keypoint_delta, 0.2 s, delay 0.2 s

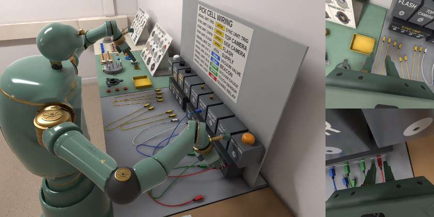R 207 667 566, 48 87 14, 29 0 -96, 22. L -174 506 1205, 47 87 16, 33 0 -94, 32. Camera 742, 0 58 81, 100 0 0

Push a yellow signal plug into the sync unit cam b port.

R444433477500501500500501500 L535560427496500531490500507
